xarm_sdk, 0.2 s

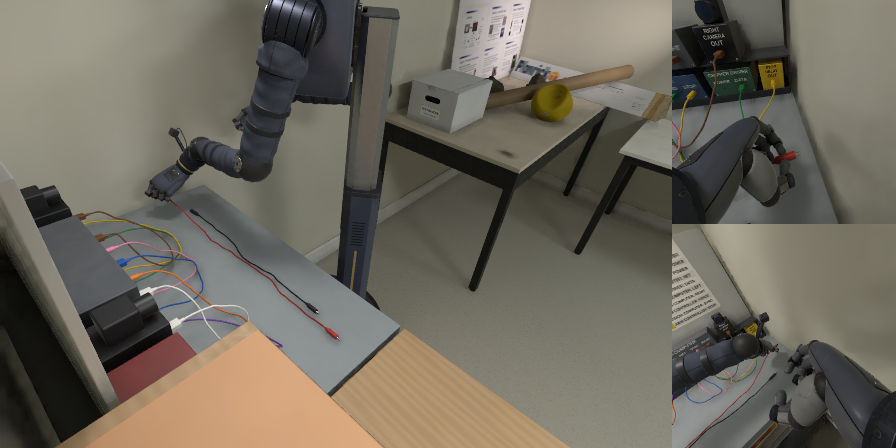R 281 -122 223, 3 85 -53, 100 -4 0, 15, tips 17 25 106, 18 68 107, 6 44 74, -10 40 66, -21 39 59. L 532 58 64, 45 -25 -86, -49 -87 0, 1, tips 18 -34 106, 18 -57 108, 7 -44 67, -10 -41 60, -21 -40 54. Base. Camera -91 1106 786, 4 -81 -59, -99 -9 6
right.set_servo_cartesian([280.8, -122.1, 222.6, 180.0, -57.8, 87.9])
right.set_gripper_position(136)
right.move_thumb(17.4, 25.4, 106.2)
right.move_index(17.6, 67.8, 107.4)
right.move_middle(6.3, 43.6, 74.0)
right.move_ring(-9.8, 40.2, 65.8)
right.move_little(-21.0, 39.4, 59.1)
left.set_servo_cartesian([531.9, 58.3, 64.2, -180.0, -31.1, -29.2])
left.set_gripper_position(10)
left.move_thumb(17.7, -34.3, 105.8)
left.move_index(18.5, -56.8, 107.8)
left.move_middle(6.7, -43.9, 67.2)
left.move_ring(-9.8, -40.9, 59.7)
left.move_little(-21.2, -40.1, 53.9)
base.move(0.0, 0.0, 0.0)

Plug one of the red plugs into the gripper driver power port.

right.set_servo_cartesian([280.8, -121.9, 222.6, 180.0, -57.8, 87.9])
right.set_gripper_position(131)
right.move_thumb(18.0, 25.4, 106.6)
right.move_middle(6.3, 43.5, 73.3)
right.move_ring(-9.8, 40.1, 65.8)
right.move_little(-21.5, 39.4, 58.5)
left.set_servo_cartesian([537.6, 74.9, 80.0, -180.0, -30.4, -25.7])
left.set_gripper_position(0)
left.move_thumb(17.7, -35.3, 104.9)
left.move_index(19.7, -53.4, 106.2)
left.move_middle(6.7, -44.0, 67.4)
left.move_ring(-10.0, -40.2, 59.1)
left.move_little(-20.9, -40.1, 54.0)
